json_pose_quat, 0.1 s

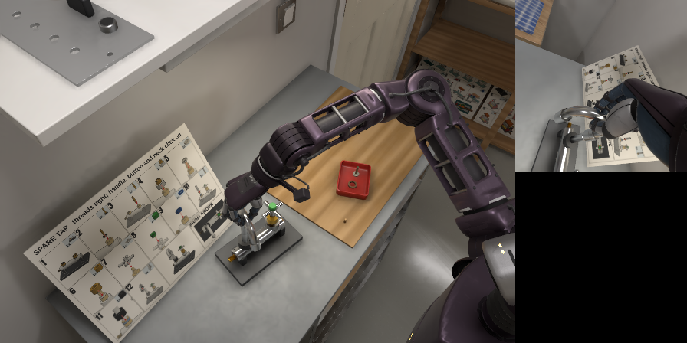R 497 45 234, 0 0 -100, 56 83 0, 8, tips 13 28 104, 20 46 105, 5 50 105, -9 36 47, -18 35 43. Base. Camera 193 365 965, 39 -47 -79, -78 -63 -1
{"arm": {"position": [0.497, 0.045, 0.234], "rotation": [0.000, -0.291, -0.957, -0.001], "gripper": 0.008, "thumb": [0.013, 0.028, 0.104], "index": [0.020, 0.046, 0.105], "middle": [0.005, 0.050, 0.105], "ring": [-0.009, 0.036, 0.047], "little": [-0.018, 0.035, 0.043]}, "base": [0.000, 0.000, 0.000]}

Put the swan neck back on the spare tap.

{"arm": {"position": [0.495, 0.044, 0.233], "gripper": 0.000, "thumb": [0.014, 0.036, 0.102], "index": [0.019, 0.042, 0.104], "middle": [0.005, 0.046, 0.104], "little": [-0.018, 0.034, 0.044]}}
